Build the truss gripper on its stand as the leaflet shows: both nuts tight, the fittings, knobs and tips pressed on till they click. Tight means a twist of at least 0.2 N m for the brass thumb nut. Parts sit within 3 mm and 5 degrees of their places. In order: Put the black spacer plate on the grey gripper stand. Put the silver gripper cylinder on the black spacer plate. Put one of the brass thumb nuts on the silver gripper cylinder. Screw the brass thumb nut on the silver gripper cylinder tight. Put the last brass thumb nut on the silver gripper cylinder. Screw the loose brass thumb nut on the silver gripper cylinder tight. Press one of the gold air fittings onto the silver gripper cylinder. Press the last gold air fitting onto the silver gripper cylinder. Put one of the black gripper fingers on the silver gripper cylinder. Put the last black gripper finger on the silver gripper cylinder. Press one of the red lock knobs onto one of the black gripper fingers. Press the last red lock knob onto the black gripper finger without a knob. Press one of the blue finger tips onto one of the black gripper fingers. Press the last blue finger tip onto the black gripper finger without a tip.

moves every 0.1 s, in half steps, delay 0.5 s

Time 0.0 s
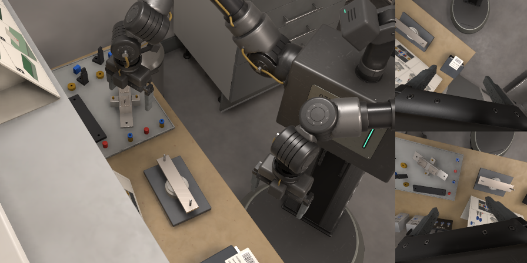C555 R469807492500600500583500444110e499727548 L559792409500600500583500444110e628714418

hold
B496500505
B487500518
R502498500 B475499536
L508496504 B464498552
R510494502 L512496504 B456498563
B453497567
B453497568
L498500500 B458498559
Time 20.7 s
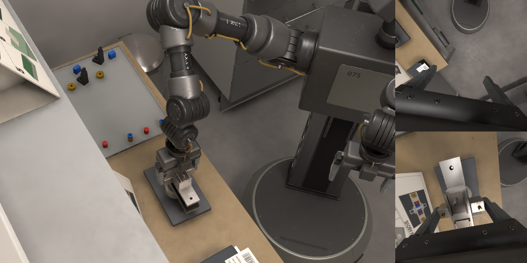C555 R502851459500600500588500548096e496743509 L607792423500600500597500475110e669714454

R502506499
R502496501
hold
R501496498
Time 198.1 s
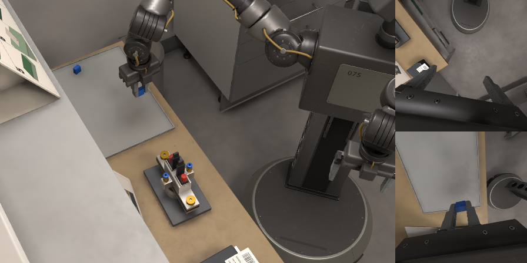C555 R474839520499600501582501557022e500748571 L607792423500600500597500475110e669714454

R545458396498506499500
R544460394498506499500
R543462398499504498500e510470409
R543466404499504498500e515472415
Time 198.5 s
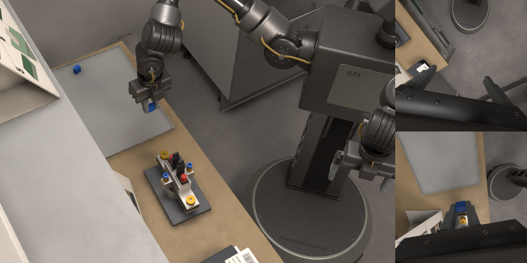C555 R483832501499600501585500553022e497743560 L607792423500600500597500475110e669714454

R540476415e518476426
R534488428498502499500e518482434
R523506454
R511520476
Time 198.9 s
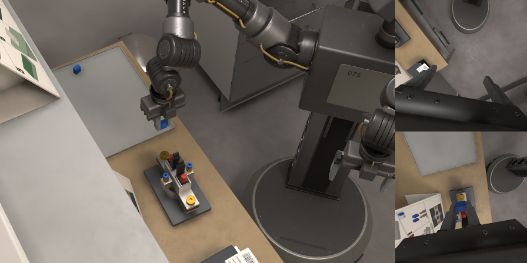C555 R493823478499600501587500549022e499734537 L607792423500600500597500475110e669714454

R502520492
hold
R500500500
hold
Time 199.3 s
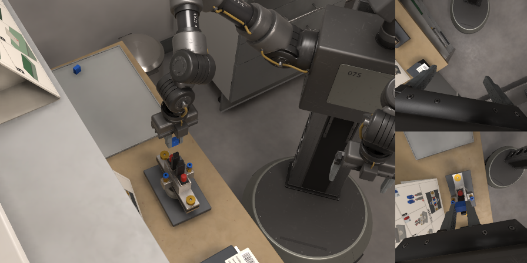C555 R500821464500600501588500548022e502730524 L607792423500600500597500475110e669714454

hold
R501500498499502502500
R501502496
R501502496500502500500
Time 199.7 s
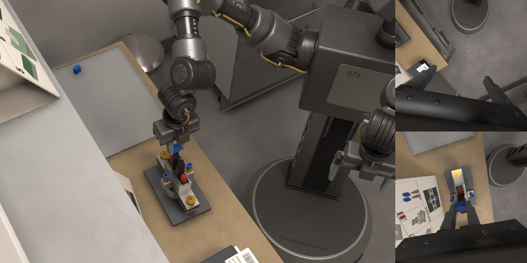C555 R500824463500600500588500548022e501732523 L607792423500600500597500475110e669714454

hold
hold
hold
hold
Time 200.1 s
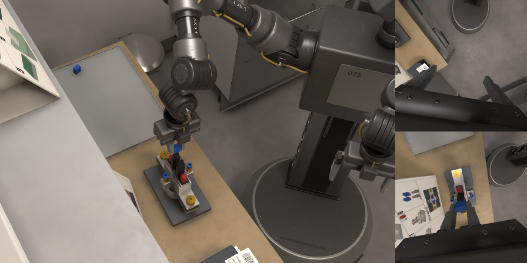C555 R500824463499600500588501547022e501731522 L607792423500600500597500475110e669714454

R500504500
R500506500
R502510501
R502510501
R500510500
R500500500
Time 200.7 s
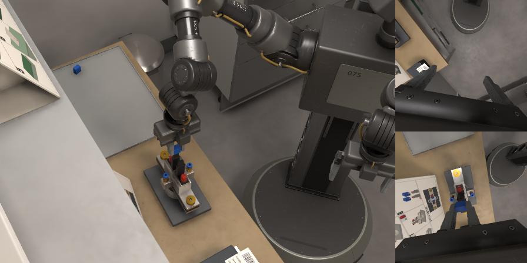C555 R500824462500600500588500547022e501732522 L607792423500600500597500475110e669714454

hold
hold
hold
hold
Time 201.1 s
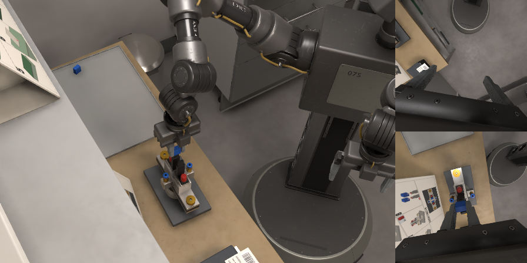C555 R501825462500600500588500547022e500732522 L607792423500600500597500475110e669714454

hold
hold
R499498502
R499498502
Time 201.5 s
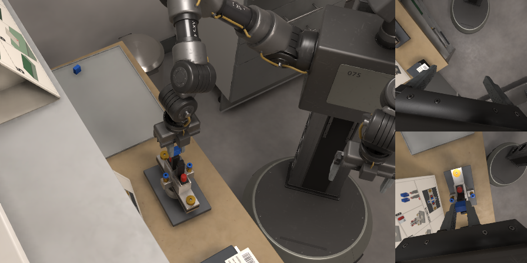C555 R500825462500600500588500547022e500732521 L607792423500600500597500475110e669714454

R500502500
R501506498
R501510498
R498514499
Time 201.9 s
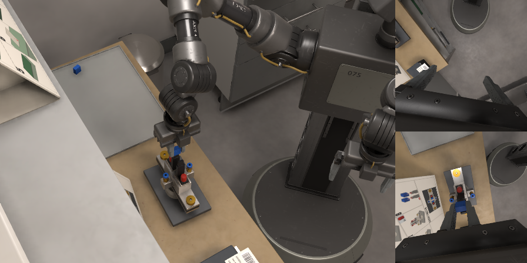C555 R500825462500600500588500547022e501732522 L607792423500600500597500475110e669714454

R498500499
hold
hold
hold
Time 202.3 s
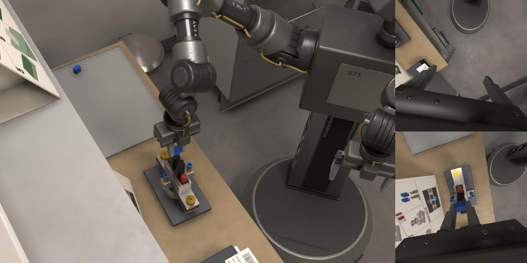C555 R500825462500600500588500547022e500732521 L607792423500600500597500475110e669714454

hold
R502500501
hold
R499498502
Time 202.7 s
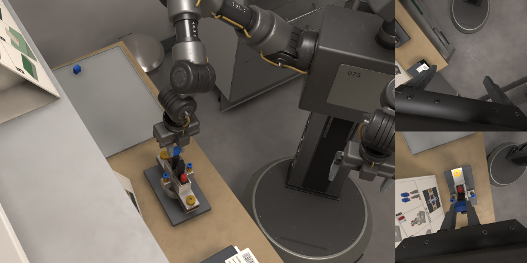C555 R500825462500600500588500547022e500732521 L607792423500600500597500475110e669714454

R501498502
R501502502500498500500
R501508502
R499510502
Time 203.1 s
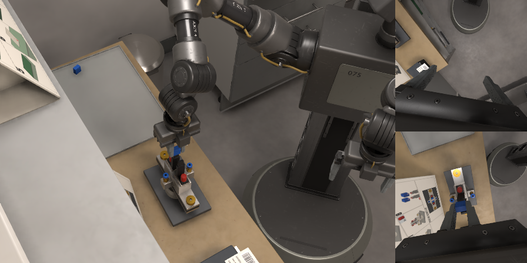C555 R500825462500600500588500547022e500732521 L607792423500600500597500475110e669714454

R500512500
R500512500
R500512500
R500510500
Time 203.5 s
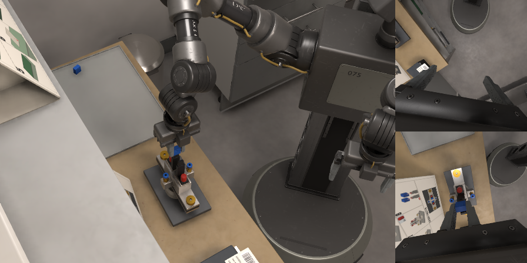C555 R500826463500600500588500548022e500733522 L607792423500600500597500475110e669714454

R502510501
R502510501
R500510500
R500510500
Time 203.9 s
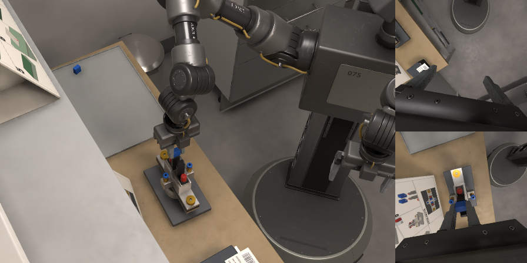C555 R500828462500600500588500548022e499734521 L607792423500600500597500475110e669714454

R500500500
hold
hold
R499500502
